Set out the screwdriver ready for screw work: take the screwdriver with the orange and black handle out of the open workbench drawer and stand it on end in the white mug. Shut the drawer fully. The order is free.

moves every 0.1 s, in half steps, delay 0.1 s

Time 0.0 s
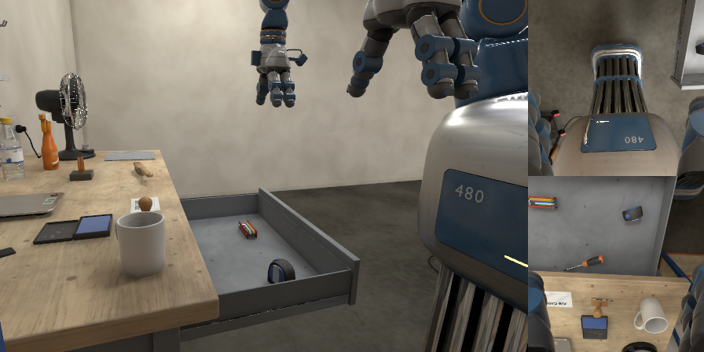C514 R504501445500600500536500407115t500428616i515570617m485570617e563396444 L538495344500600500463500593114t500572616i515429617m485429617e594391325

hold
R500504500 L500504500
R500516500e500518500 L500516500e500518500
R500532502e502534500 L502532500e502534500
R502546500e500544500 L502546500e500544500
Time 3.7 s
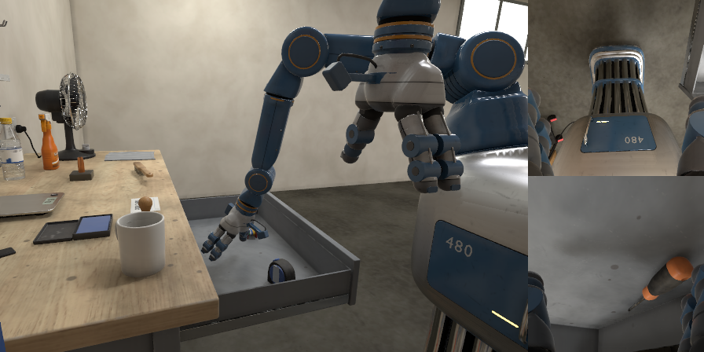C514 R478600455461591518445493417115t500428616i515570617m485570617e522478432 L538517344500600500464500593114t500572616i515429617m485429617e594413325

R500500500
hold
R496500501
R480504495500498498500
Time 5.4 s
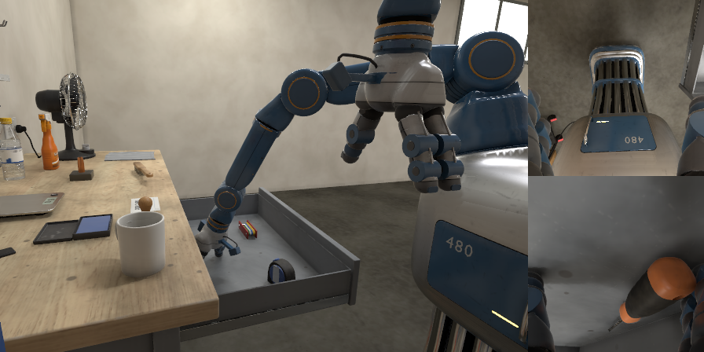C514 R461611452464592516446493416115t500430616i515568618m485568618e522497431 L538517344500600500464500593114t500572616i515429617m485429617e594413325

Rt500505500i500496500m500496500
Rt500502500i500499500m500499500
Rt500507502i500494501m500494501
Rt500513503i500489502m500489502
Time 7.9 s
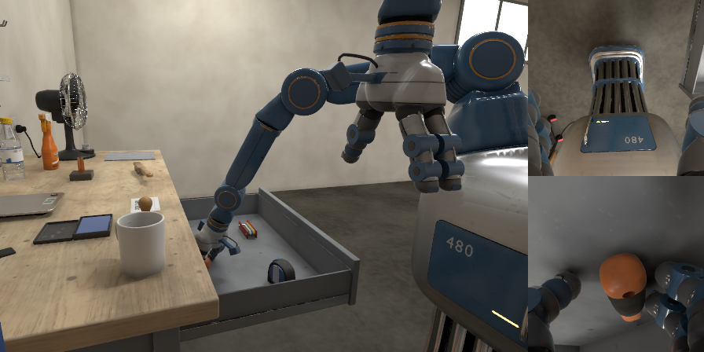C514 R461611452464592516446493416050t500463616i514538618m485534617e522497431 L538517344500600500464500593114t500572616i515429617m485429617e594413325

R511496503t500512500i501487500m500488500
R525480508t500512500i502487500m500489500
R538458513t500501499i501492499m500498499
R552442518t500507496i500496497m501491495
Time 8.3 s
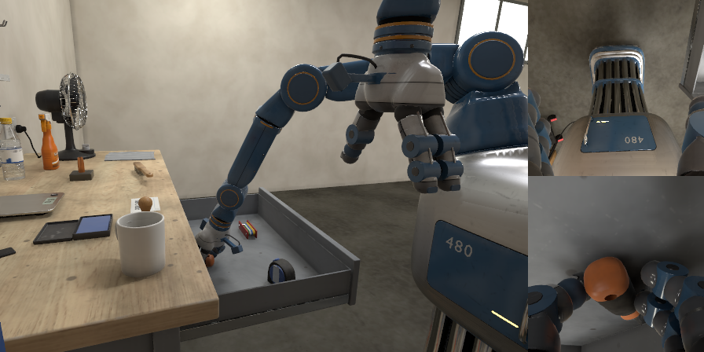C514 R464608453464592515446493416031t500473617i515526618m484527620e522489432 L538518344500600500464500593114t500572616i515429617m485429617e594413325

R559438523t500513492i500492495m501485492
R558440525t500522488i500485492m501480490
R551448525t500518490
R540460521t500493505i500505503m500506504
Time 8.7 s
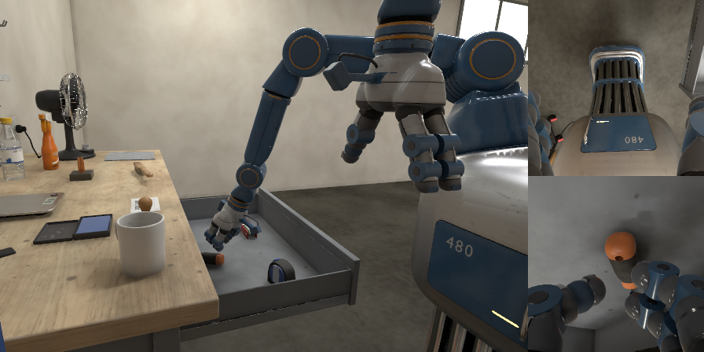C514 R477594458463592516446493416005t500487609i515516613m485513612e524472437 L538517344500600500464500593114t500572616i515429617m485429617e594413325

R526476512t500489508i500506505m500510506
R512490505t500493506i500504504m500505505
Rt500495504i500504503m500505503
Rt500500501i500501500m500500501
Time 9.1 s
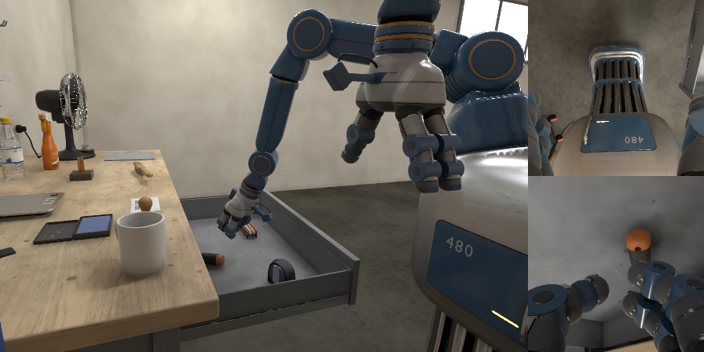C514 R481590460464592516446493416013t500482614i515519616m485517616e525468439 L538517344500600500464500593114t500572616i515429617m485429617e594413325

Rt500505498i500496498m500496498
R491502498499496496500t500491501i500506501m500508501
R476508495497490488500t500487501i500510501m500512501
R463514492498484482500t500490502i500507502m500509502
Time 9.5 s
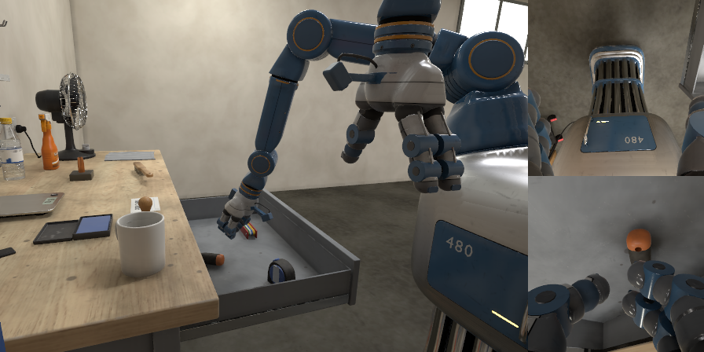C514 R480591460466593514448494415015t500481614i515519616m485518616e526469440 L538517344500600500464500593114t500572616i515429617m485429617e594413325

R456518490497482480500t500490501i500509501m500510501
R458518490497482480500t500489500i500512500m500512500e497544503
R468514493498486484500t500485500i500515500m500515500e496542499
R480508495498492490500t500488500
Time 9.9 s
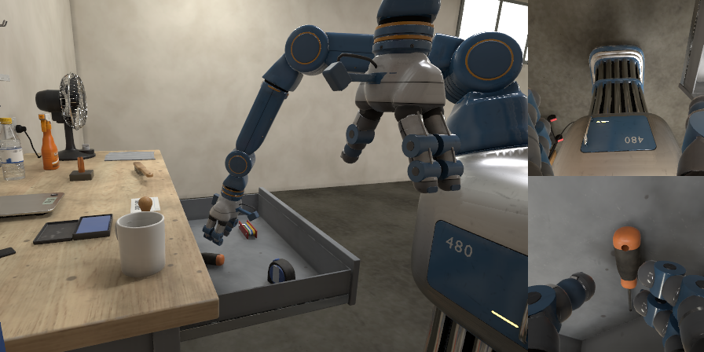C514 R471595458478597509459499409040t500468616i515530617m485530617e525479442 L538518344500600500464500593114t500572616i515429617m485429617e594413325

hold
hold
hold
hold
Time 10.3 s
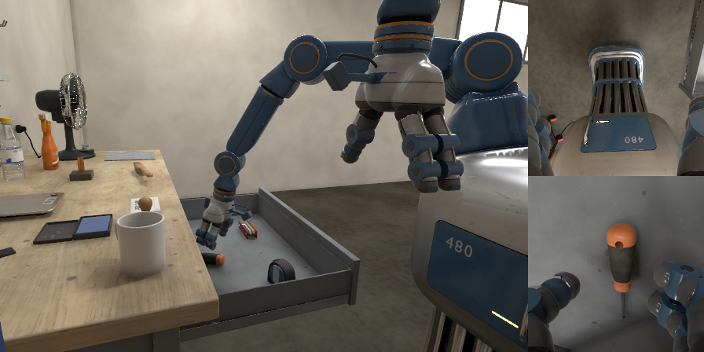C514 R469595458481598508461500408059t500458616i515540617m485540618e525480442 L538517344500600500464500593114t500572616i515429617m485429617e594413325

R494520499500490500500
R488544501500482500500t500503500i500497500m500497500
R486558501500486500500i500498500m500498500
R484558500500494502500t500508498i500494499m500493499
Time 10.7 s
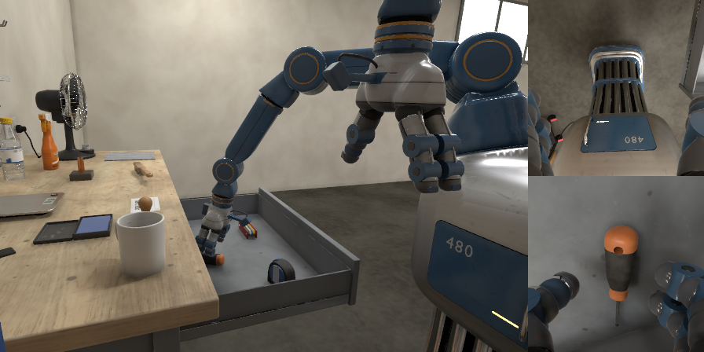C514 R467603458481598506470500405057t500459616i515539617m485539618e525490443 L538517344500600500464500593114t500572616i515429617m485429617e594413325

R487548499500498502500t500504500i500496500m500496500
R491534498t500505500i500495500m500495500
R496516499t500502500i500499500m500498500
R500504500t500509498i500493499m500492499
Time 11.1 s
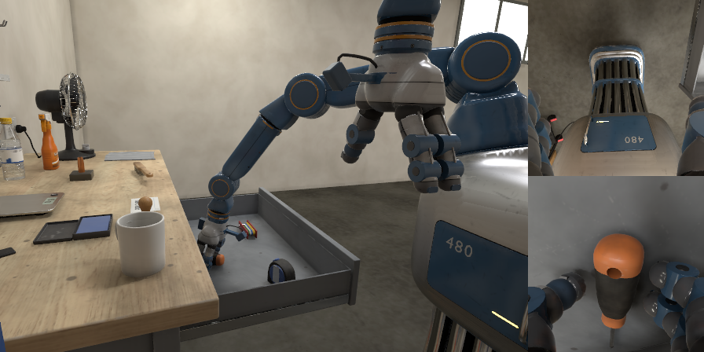C514 R465611458480598506471500404047t500465616i515535617m485535617e526500442 L538517344500600500464500593114t500572616i515429617m485429617e594413325

Rt500515495i500489497m500488496
Rt500520492i500483495m500483494
Rt500518492i500483495m500484494
Rt500513494i500486495m500487495
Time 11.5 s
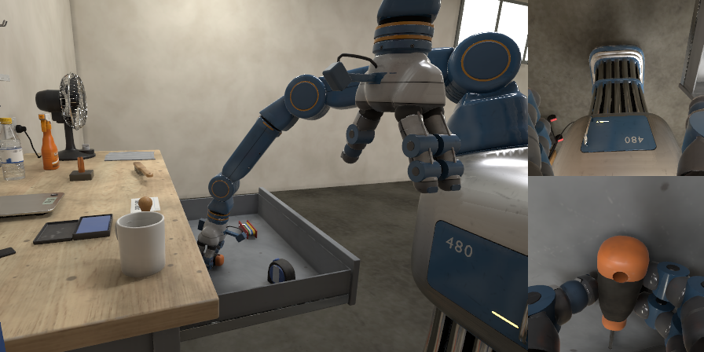C514 R465611458480598506470499404027t500477612i515527615m485525615e526501442 L538518344500600500464500593114t500572616i515429617m485429617e594413325

R507488504i500486495
R518472508t500512495i500485495m499487495
R534452512t500513494
R552440518m499486494
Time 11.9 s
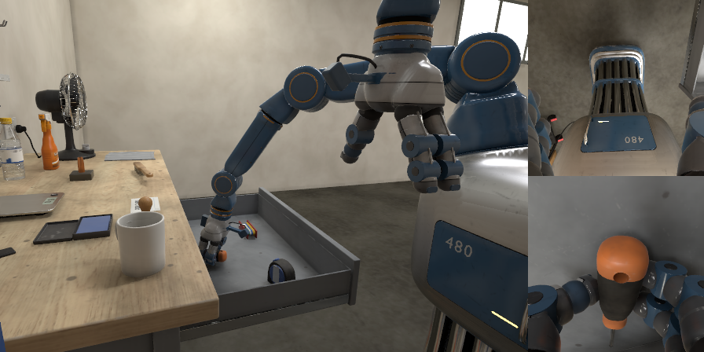C514 R469606459480598506470500404026t500477613i515526616m485525616e526491445 L538518344500600500464500593114t500572616i515429617m485429617e594413325

R559438525
R562440526t500514493i499484493m499485493
R557450523
R545462518
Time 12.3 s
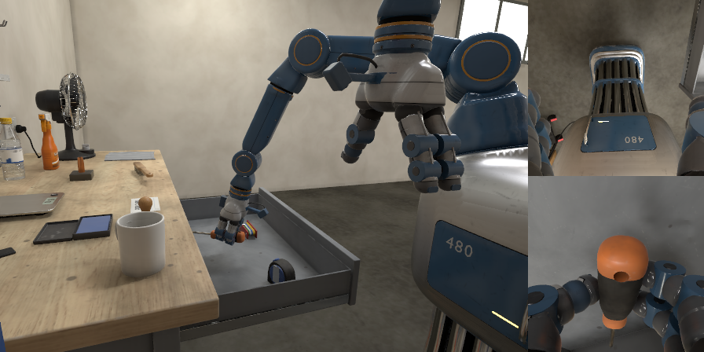C514 R482593465480598506470500404026t500477613i515526616m485525616e529472451 L538517344500600500464500593114t500572616i515429617m485429617e594413325

R530476511
R512488505
hold
hold
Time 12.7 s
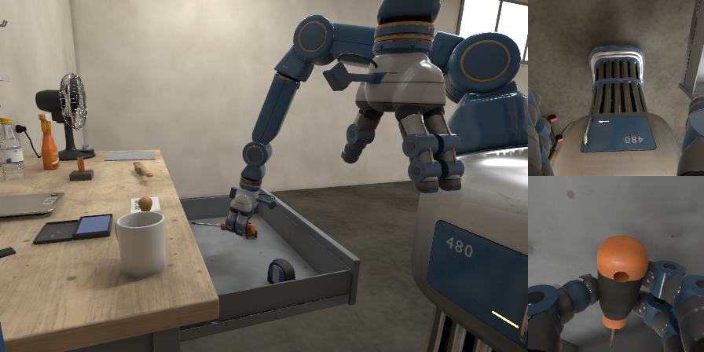C514 R486590466480598506470500404026t500477613i515526616m485525616e531468452 L538518344500600500464500593114t500572616i515429617m485429617e594413325

R496476484493508496500
R494452466485518489500
R491432453478526485500
R488420443475530483500
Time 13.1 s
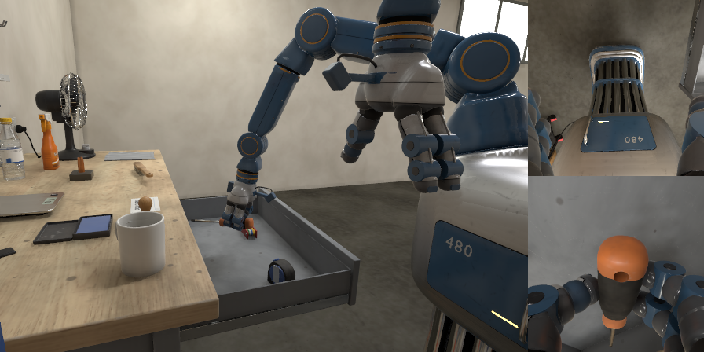C514 R484581460487599498459493409026t500477613i515526616m485525616e532462452 L538517344500600500464500593114t500572616i515429617m485429617e594413325

R485414440473532482500
R485416438471534482500
R483416436471532482500
R480418435469530481500
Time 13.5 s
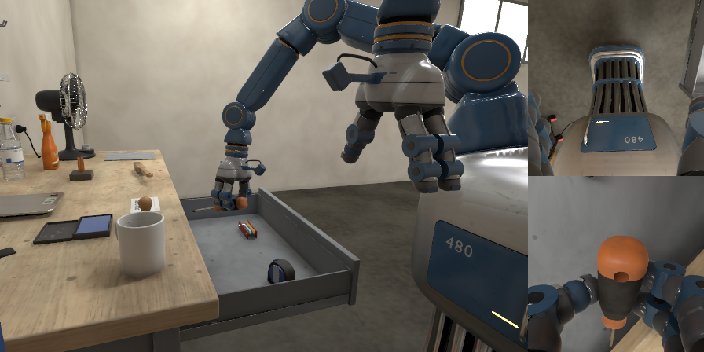C514 R481563446497598479436482425026t500477613i515526617m485525616e535453450 L538517344500600500464500593114t500572616i515429617m485429617e594413325

R475422432469530481500
R471424433469530483500
R469426431469528483500
R465430430469526483500
